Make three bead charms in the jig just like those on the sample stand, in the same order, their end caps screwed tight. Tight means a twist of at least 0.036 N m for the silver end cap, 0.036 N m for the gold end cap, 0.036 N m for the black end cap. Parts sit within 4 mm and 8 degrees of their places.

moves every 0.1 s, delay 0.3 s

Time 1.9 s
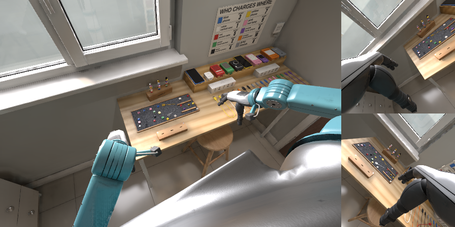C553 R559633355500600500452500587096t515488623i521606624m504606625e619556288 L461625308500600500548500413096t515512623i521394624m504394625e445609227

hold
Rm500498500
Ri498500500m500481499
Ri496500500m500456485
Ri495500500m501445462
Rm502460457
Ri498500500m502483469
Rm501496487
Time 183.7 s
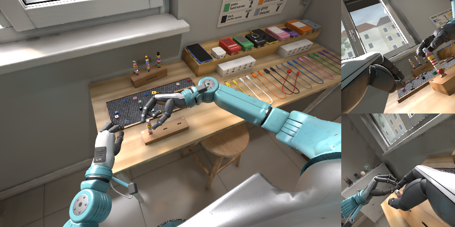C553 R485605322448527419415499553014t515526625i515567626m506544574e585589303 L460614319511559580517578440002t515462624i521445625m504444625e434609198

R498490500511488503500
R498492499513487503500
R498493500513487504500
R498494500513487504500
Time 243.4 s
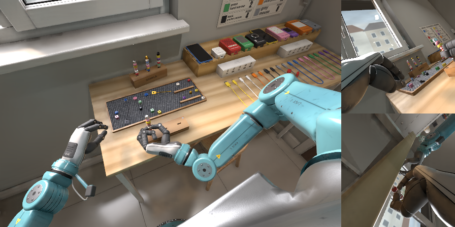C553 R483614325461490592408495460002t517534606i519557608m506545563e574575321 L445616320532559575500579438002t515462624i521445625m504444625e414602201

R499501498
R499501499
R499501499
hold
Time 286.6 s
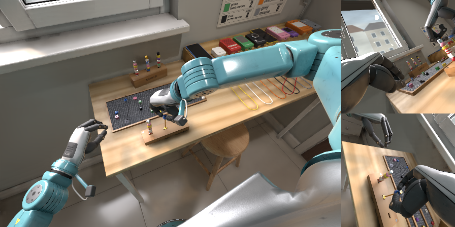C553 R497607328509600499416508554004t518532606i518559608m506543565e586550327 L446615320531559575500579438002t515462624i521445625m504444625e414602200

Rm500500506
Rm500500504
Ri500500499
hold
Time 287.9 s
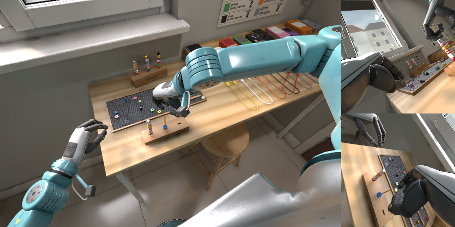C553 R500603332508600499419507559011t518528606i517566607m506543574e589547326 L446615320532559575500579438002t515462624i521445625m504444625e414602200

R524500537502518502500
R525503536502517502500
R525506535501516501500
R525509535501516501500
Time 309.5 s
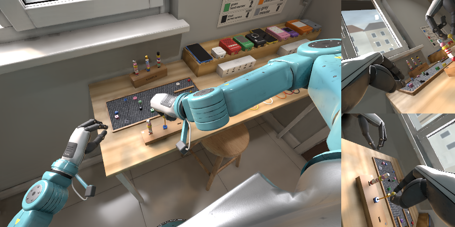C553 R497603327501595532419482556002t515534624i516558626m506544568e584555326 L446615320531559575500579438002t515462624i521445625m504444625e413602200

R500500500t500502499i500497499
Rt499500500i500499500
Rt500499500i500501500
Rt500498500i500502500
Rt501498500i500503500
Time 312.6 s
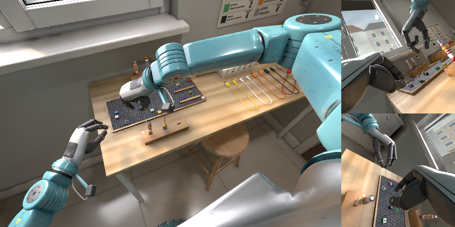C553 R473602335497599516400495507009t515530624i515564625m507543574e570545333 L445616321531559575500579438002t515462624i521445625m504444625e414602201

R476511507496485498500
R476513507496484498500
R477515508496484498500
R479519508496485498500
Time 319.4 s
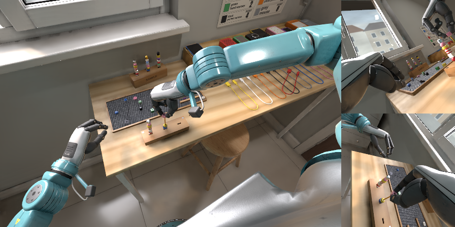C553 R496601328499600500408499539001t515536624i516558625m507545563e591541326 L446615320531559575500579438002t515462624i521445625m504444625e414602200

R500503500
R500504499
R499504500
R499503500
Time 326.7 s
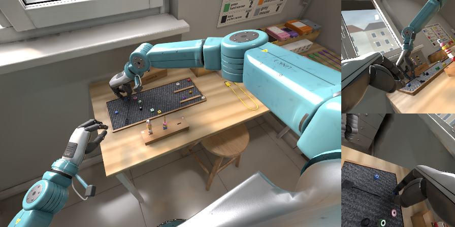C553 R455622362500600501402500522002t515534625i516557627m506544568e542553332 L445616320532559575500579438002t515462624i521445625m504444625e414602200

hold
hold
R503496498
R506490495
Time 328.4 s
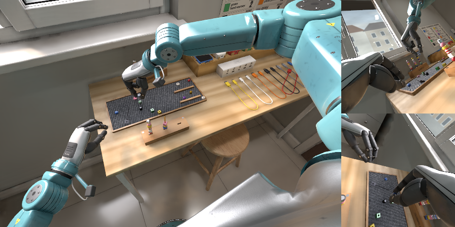C553 R475600346499600500404499529001t516534625i516557627m506544566e570538333 L446615320532559575500579438002t515462624i521445625m504444625e414602200

R525497476500502499500
R523499478499502499500t501510497i502489496
R520501482499502500500t501510497i502490497
R515502487t500508498i501493498m500500501
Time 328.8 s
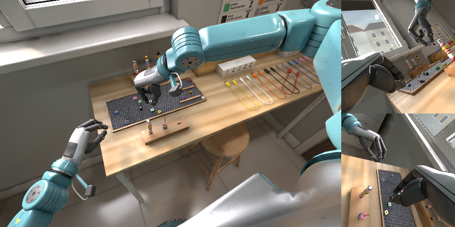C553 R486598336500600500405500533001t516534625i516557627m506544565e581537330 L446615320532559575500579438002t515462624i521445625m504444625e414602200

R510501492
R505502496m500500502
R502504499t501507498
R501505499
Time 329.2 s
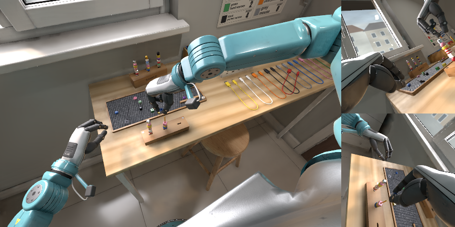C553 R494598329500600500406500535001t516534625i516557627m506544565e589538327 L446615320532559575500579438002t515462624i521445625m504444625e414602200

R501505500
R501504500
hold
hold
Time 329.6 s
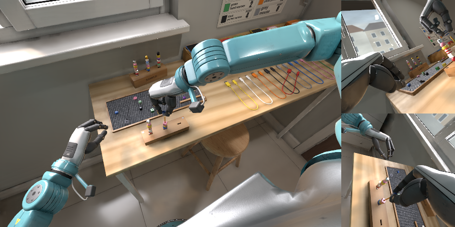C553 R496599328500600499406500535002t515534625i516557627m506544567e590539326 L446615320532559575500579438002t515462624i521445625m504444625e414602200

hold
R501501500
R502502500
R501504500
R500504500
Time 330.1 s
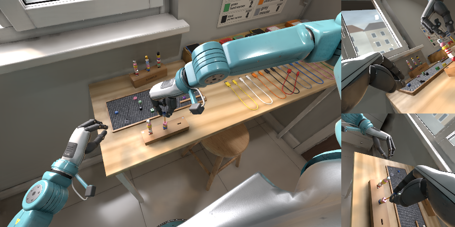C553 R496600328500600499406500535002t516534625i516557627m506544567e591539326 L446615320531559575500579438002t515462624i521445625m504444625e414602200

R500505500
R500504499
R500505499
R500505500
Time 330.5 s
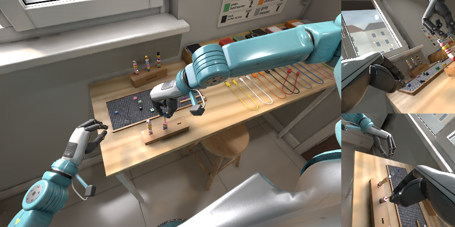C553 R496602328500600499406500535002t516534625i516557627m506544567e591540326 L446615320531559575500579438002t515462624i521445625m504444625e414602200

Re499498501
hold
hold
hold
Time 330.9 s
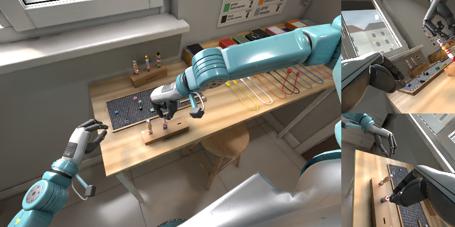C553 R496604327500600499406500535002t516534625i516557627m506544567e591541326 L446615320531559575500579438002t515462624i521445625m504444625e414602200

Rt500505499i501493498m500500501
Rt500502500i500498500m500500501
Rt500499500i500501500m500500499
Rt500499500i500501500m500500499
Rt500498500i500502500
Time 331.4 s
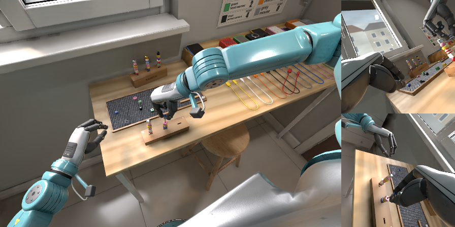C553 R496603327500600499406500535002t515534625i516557627m506544567e591540326 L446615320531559575500579438002t515462624i521445625m504444625e413601200

Rt500498499i499507500
Rt500496499i498512500m500500501
Rt500495499i498513498m500499504
Rt500498500i499508499m500500502
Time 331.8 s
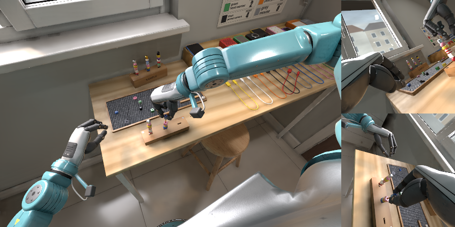C553 R497603327500600499406500535004t515531626i516556627m506544567e591540326 L446615320531559575500579438002t515462624i521445625m504444625e413601200

Rt500501500i500501499m500500502
Ri500497500m500500502
Rm500500502
Rm500500502
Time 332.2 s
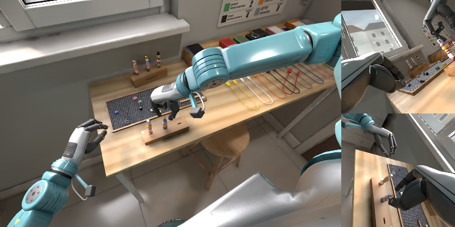C553 R497603327500600499406500535014t515527625i515568626m506544570e591540326 L446615320532559575500579438002t515462624i521445625m504444625e413601200

Rm500500502
Rm500500502
Rm500500502
R500497500t500501499i500499499
R501491501
R506489506500498499500t500501500
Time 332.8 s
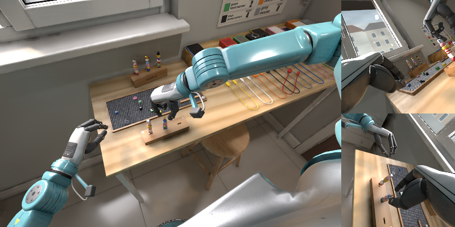C553 R497603327500600499406500535011t515529625i515565626m507543573e591540326 L446615320532559575500579438002t515462624i521445625m504444625e413601200

R514494514500495499500
R521500521500491498500
R527502527500487497500
R529501529500485497500
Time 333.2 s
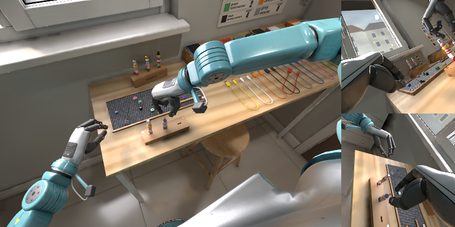C553 R497600328500600500406501534009t515530624i515564625m507544574e592538325 L446615320532559575500579438002t515462624i521445625m504444625e413601200

R529501529500485497500
R528502528500485497500
R528503528500486497500
R528504528500486498500e501499499
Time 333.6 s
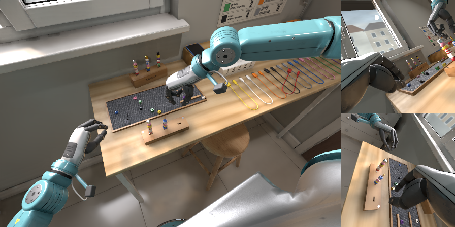C553 R508601339504600500402504518009t515530625i515564625m507544574e599537321 L446615320532559575500579438002t515462624i521445625m504444625e413601200

R527507528500487498500
R525510528501487497500
R524515528501488497500
R523519526500488497500
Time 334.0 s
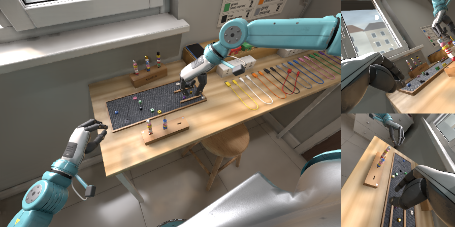C553 R521602352507600501400507496009t515530625i515564625m507544574e601537319 L446615320532559575500579438002t515462624i521445625m504444625e413601200

R522523523500489497500
R518526517501491498500
R513528510501493499500
R507525504
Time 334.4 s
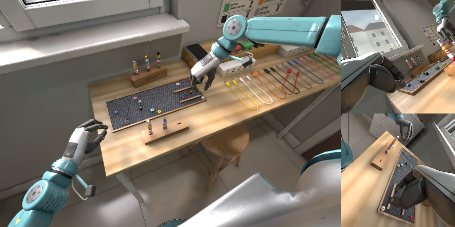C553 R531609363511599502403511479009t515530625i515564625m507544574e598539322 L446615320531559575500579438002t515462624i521445625m504444625e414602200

R502519501500499499500
R500512500e495501502
hold
hold
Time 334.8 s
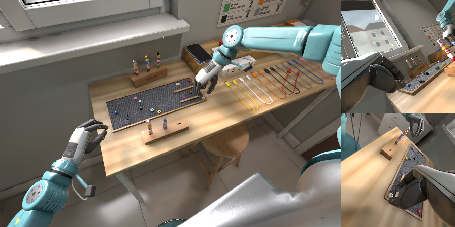C553 R536620367512599503405512471009t515530625i515564625m507544574e594544324 L446615320531559575500578438002t515462624i521445625m504444625e414602200

hold
hold
R499501500
R498503501
R497504501
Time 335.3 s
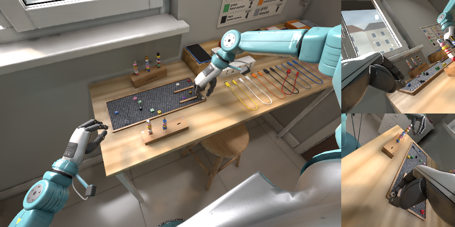C553 R532624368512599504406513469009t515530625i515564625m507544574e589546327 L442618320530559575501579438002t515462624i521445625m504444625e413603200

R498503501
R499502500
hold
hold
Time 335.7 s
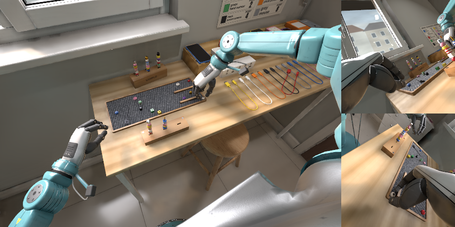C553 R531625368512599504406513470009t515530625i515564625m507544574e588547327 L442617320530559575501579438002t515462624i521445625m504444625e413603200

hold
R501501500
R501502499
R500503499
hold
R500502500
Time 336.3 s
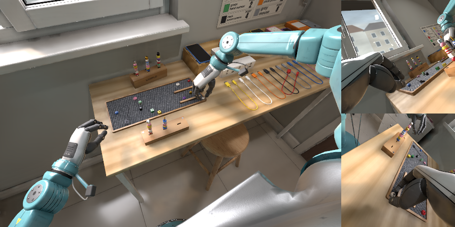C553 R531625369512599504406513469009t515530625i515564625m507544574e588547327 L442617320530559575501579438002t515462624i521445625m504444625e413603200

Rt500503500i500500501
Rt500506500i500498501
Ri500497501
Rt500506500i501495500
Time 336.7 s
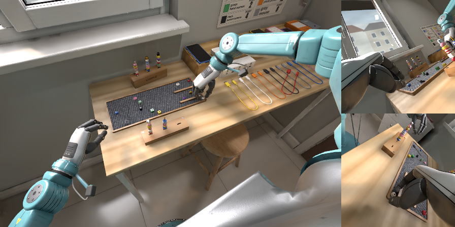C553 R531626368512599504406512470008t515530625i515563625m507544574e588547327 L442617320530559575501579438002t515462624i521445625m504444625e413603200

R501503500t500505500i501494500
Rt500502499i501497499
Rt500506498i501494498m500500499
Rt500508497i501493497m500500497
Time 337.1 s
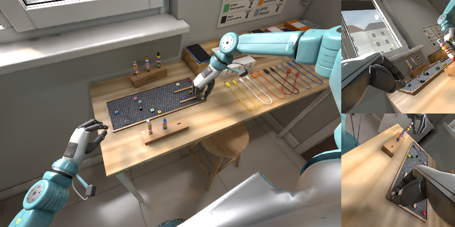C553 R531626368512599504406512469002t515535625i516560626m507544574e588547327 L442617320530559575501579438002t515462624i521445625m504444625e413603200

Ri501493498
Rm500500497
Rm500500497
hold
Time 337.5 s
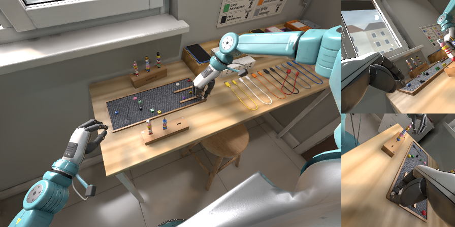C553 R531626368512599504406513470000t515536625i516559625m507544573e588547327 L442617320530559575501579438002t515462624i521445625m504444625e413603200

Rm500500497
hold
R501501499m500500497
R501498499
R501494500
R500491501t502507498m500501498
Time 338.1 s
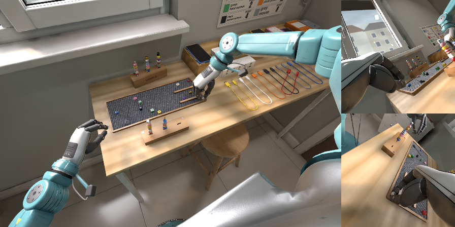C553 R531626368512599504406513470000t515536625i516558625m507544568e588547327 L442617320530559575501579438002t515462624i521445625m504444625e413603200

R500491501
R500492501t500502499
R500494500
Rt499500501i499499501m499499510
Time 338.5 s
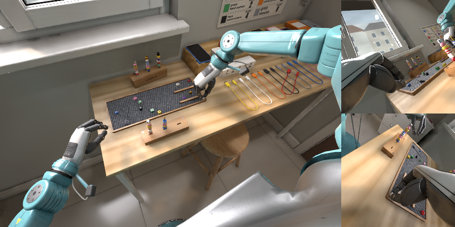C553 R531624368512599504406513469000t515541623i517554624m507544565e589546327 L442617320530559575501579438002t515462624i521445625m504444625e413603200

R500499500
Rt500501501i500498501
Rt500501500
Ri500497499
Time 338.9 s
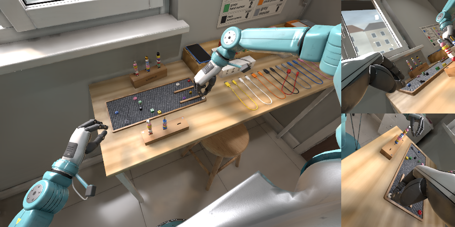C553 R531621368512599504406513470000t515541623i517554625m506544567e589545327 L442617320530559575501579438002t515462624i521445625m504444625e413603200

R501497501500500502500t500499500i500500499
R501494501499500503500
R501493501499501503500t500493500i499508500
R501493500499501503500t500489500i499512500
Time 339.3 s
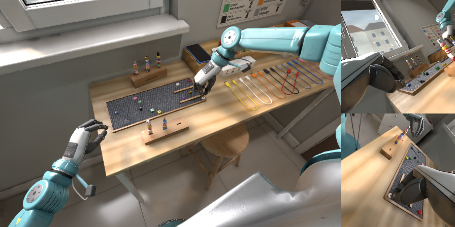C553 R531621368512599504406513470000t515540624i516553626m506544574e589545327 L442617320530559575501579438002t515462624i521445625m504444625e413603200

Rt500490500
R501499500500500501500
R500500500
hold
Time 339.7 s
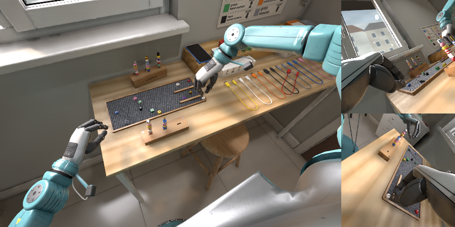C553 R532618369508600502405508470002t515534624i516559625m506544574e591545326 L442617320530559575501579438002t515462624i521445625m504444625e413603200

hold
Rt500498501i499503501
Rt500490502i499512502
Rt500476502i499524502
Rt501469499i500534498
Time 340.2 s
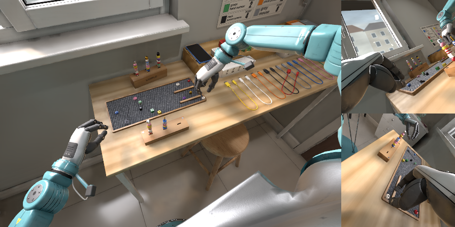C553 R532618369507600502405507470011t515528624i516565625m506544574e591545325 L442617320530559575501579438002t515462624i521445625m504444625e413603200

Rt501470497i501526497
Ri501516496
Rt500490498
hold
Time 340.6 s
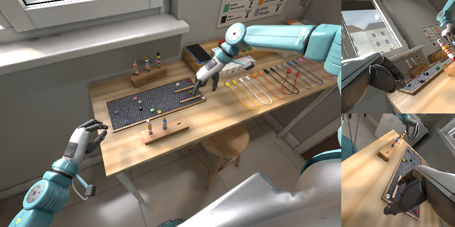C553 R532618369507600502405507470045t515507627i515590627m506544574e591545325 L442617320530559575501579438002t515462624i521445625m504444625e413603200

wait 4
Rt500509501i500496500
Rt500514501i500491500
Rt500515500i500491500
Rt500512494i500494498
